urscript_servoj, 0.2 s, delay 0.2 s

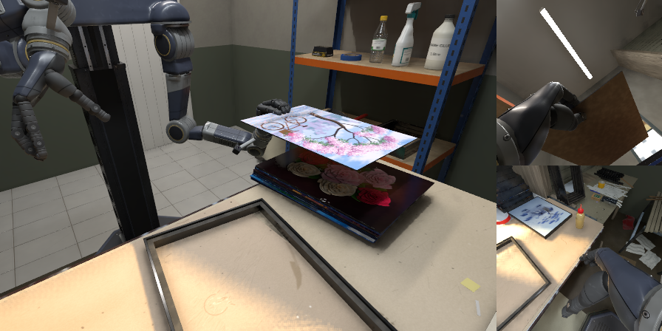R joints 41 98 -70 112 -110 112 -31, 480 -172 220, 39 33 -86, 26 -94 -24, 96, tips 15 -12 123, 21 106 124, 4 106 125, -13 107 122, -28 104 102. L joints 21 1 15 79 -29 77 38, 472 324 141, 95 -11 28, 30 13 -95, 0, tips 16 -42 124, 21 -54 126, 3 -52 124, -13 -50 121, -27 -52 109. Torso joints 484. Camera 1017 -205 396, -70 53 -48, 61 79 -2
servoj([0.7190, 1.7071, -1.2234, 1.9550, -1.9246, 1.9515, -0.5377]) # right
rq_move(0) # right
set_thumb([0.015, -0.012, 0.123]) # right
set_index([0.021, 0.106, 0.124]) # right
set_middle([0.004, 0.106, 0.125]) # right
set_ring([-0.013, 0.107, 0.122]) # right
set_little([-0.028, 0.104, 0.102]) # right
servoj([0.3716, 0.0095, 0.2590, 1.3853, -0.5126, 1.3418, 0.6573]) # left
rq_move(255) # left
set_thumb([0.016, -0.042, 0.124]) # left
set_index([0.021, -0.054, 0.126]) # left
set_middle([0.003, -0.052, 0.124]) # left
set_ring([-0.013, -0.050, 0.121]) # left
set_little([-0.027, -0.052, 0.109]) # left
set_torso([0.484])

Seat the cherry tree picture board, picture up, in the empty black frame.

servoj([0.3586, 0.0036, 0.2476, 1.3873, -0.4954, 1.3402, 0.6360]) # left
set_thumb([0.021, -0.084, 0.097]) # left
set_index([0.018, -0.025, 0.111]) # left
set_middle([0.005, -0.042, 0.118]) # left
set_ring([-0.012, -0.046, 0.119]) # left
